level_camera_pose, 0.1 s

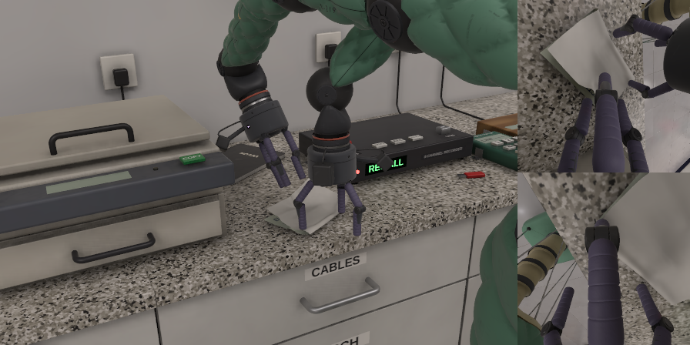R 116 441 821, 3 100 -5, -60 6 80, 99. L 41 382 905, 37 86 -36, 61 -51 -60, 36. Camera 454, -2 38 93, 100 4 0
R529610455503600495440506580099 L510595476537586464561449440036

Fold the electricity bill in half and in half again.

R532604457503600496441505580062 L510593477
